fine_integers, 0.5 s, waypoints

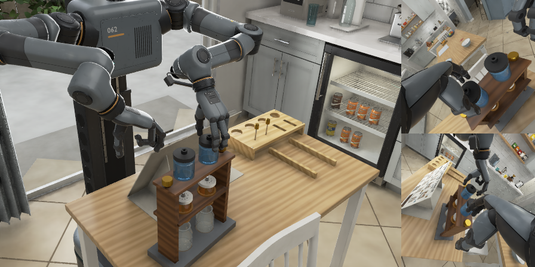R 533 -248 391, 0 0 -100, 27 96 0, 75, tips 17 1 124, 28 92 125, 6 92 125, -13 40 67. L 565 -35 354, 0 0 -100, -99 14 0, 73, tips 17 -2 124, 28 -91 125, 6 -92 125, -13 -40 67. Base. Camera 1259 -703 937, -64 58 -51, 66 75 3
53294,-24839,39075,4249,31116,24,7526,1699,56,12355,2773,9224,12451,560,9240,12487,-1312,4037,6663,56458,-3528,35380,20601,-23678,27,7284,1696,-220,12353,2764,-9133,12464,560,-9175,12489,-1312,-4043,6680,0,0,0

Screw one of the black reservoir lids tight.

53299,-24851,39035,4221,31107,33,7486,1712,65,12359,2751,9209,12444,560,9219,12486,-1326,4063,6587,56513,-3504,35349,26490,-16837,-37,7283,1708,-228,12356,2771,-9150,12463,560,-9170,12493,-1322,-4046,6629,-2,5,-1
